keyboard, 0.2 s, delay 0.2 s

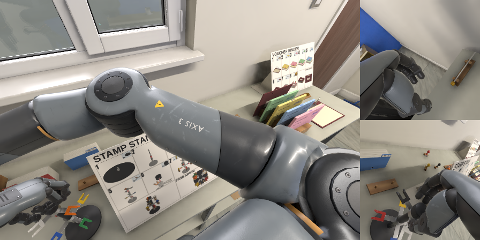R -334 422 110, 0 100 -1, 52 0 86, 42, tips 16 17 123, 26 75 124, 6 76 125, -13 41 66. L -549 361 -16, 0 100 0, -8 0 100, 42, tips 16 -18 123, 26 -76 124, 6 -76 124, -13 -40 67. Base. Camera 623, 0 72 70, 100 0 0

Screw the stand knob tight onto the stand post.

R> r1 s1 q9 x1 L> x1
